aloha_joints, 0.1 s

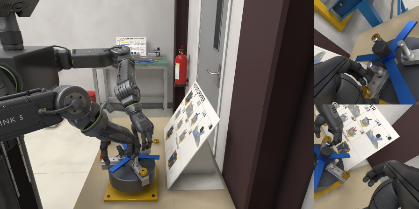R joints 115 87 -112 127 82 -56 18, 445 -300 210, 0 0 -100, 91 42 0, 51, tips 13 7 104, 20 71 105, 5 71 105, -8 34 55, -18 33 50. L joints 92 16 -106 101 61 -46 49, 484 -93 117, 0 0 -100, -63 78 0, 32, tips 12 -18 105, 20 -63 105, 4 -64 106, -8 -34 55, -18 -33 50. Torso joints 731. Base. Camera 534 -759 542, 1 93 -38, 100 -2 -1
[1.611, 0.278, -1.853, 1.767, 1.058, -0.799, 0.856, 0.40, 0.012, -0.018, 0.105, 0.020, -0.063, 0.105, 0.004, -0.064, 0.106, -0.008, -0.034, 0.055, -0.018, -0.033, 0.050, 2.010, 1.523, -1.956, 2.220, 1.424, -0.979, 0.317, 0.63, 0.013, 0.007, 0.104, 0.020, 0.071, 0.105, 0.005, 0.071, 0.105, -0.008, 0.034, 0.055, -0.018, 0.033, 0.050, 0.731, 0.000, 0.000, 0.000]

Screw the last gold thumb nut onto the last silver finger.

[1.596, 0.237, -1.844, 1.585, 1.199, -0.739, 0.660, 0.34, 0.012, -0.018, 0.105, 0.020, -0.059, 0.105, 0.005, -0.060, 0.105, -0.008, -0.034, 0.054, -0.017, -0.033, 0.050, 2.008, 1.510, -1.958, 2.213, 1.422, -0.976, 0.324, 0.63, 0.012, 0.007, 0.104, 0.020, 0.070, 0.105, 0.005, 0.071, 0.104, -0.008, 0.034, 0.055, -0.018, 0.033, 0.050, 0.731, -0.001, 0.000, -0.001]
